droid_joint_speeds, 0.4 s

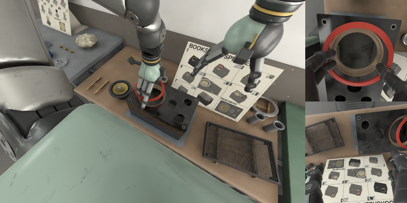R joints 137 15 -97 104 -84 46 90, 411 -14 354, 0 0 -100, 0 100 0, 126, tips 0 -75 145, 23 74 147, 0 74 147, -23 74 147. L joints -34 139 51 139 -62 28 1, 370 200 204, 0 0 -100, 100 1 0, 78, tips 0 49 144, 23 -47 146, 0 -47 147, -23 -103 129. Torso joints 655. Base. Camera 112 37 587, 45 27 -85, 52 -85 0

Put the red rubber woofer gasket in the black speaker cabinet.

[0.00, 0.00, 0.00, 0.00, 0.00, 0.00, 0.00, 0.00, 0.000, 0.000, 0.000, 0.000, 0.000, 0.000, 0.000, 0.000, 0.000, 0.000, 0.000, 0.000, -0.21, 0.01, 0.14, 0.00, -0.06, -0.11, 0.07, 0.19, 0.000, 0.001, 0.003, 0.000, 0.000, 0.000, 0.000, -0.003, 0.000, 0.000, 0.000, 0.000, -0.002, 0.000, 0.000, 0.000]
